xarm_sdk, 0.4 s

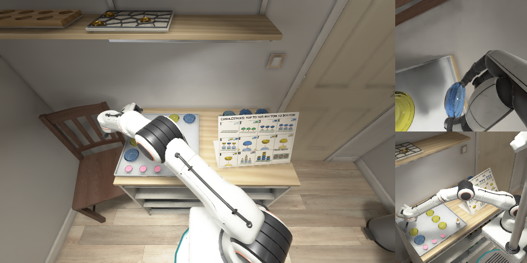R 695 508 100, 32 -44 -84, 89 45 11, 54, tips 21 15 176, 21 116 178, 9 64 89, -14 61 79, -31 59 72. Base. Head 0 50. Camera 19 160 828, 64 0 -77, 0 -100 0
arm.set_servo_cartesian([695.1, 507.9, 99.7, 172.7, 32.2, 112.8])
arm.set_gripper_position(335)
arm.move_thumb(21.5, 14.8, 176.5)
arm.move_index(21.2, 115.8, 178.0)
arm.move_middle(8.8, 63.8, 89.3)
arm.move_ring(-14.5, 61.3, 79.2)
arm.move_little(-31.3, 59.3, 71.8)
base.move(0.0, 0.0, 0.0)
head.move(-0.1, 50.5)

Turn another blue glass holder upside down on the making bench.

arm.set_servo_cartesian([689.5, 484.4, 111.1, 172.2, 24.0, 98.4])
arm.set_gripper_position(240)
arm.move_thumb(21.4, 28.1, 175.7)
arm.move_index(22.1, 103.6, 177.1)
arm.move_middle(8.8, 63.4, 89.5)
arm.move_ring(-14.4, 61.0, 79.2)
arm.move_little(-30.6, 59.0, 72.4)
base.move(0.1, 0.0, 0.0)
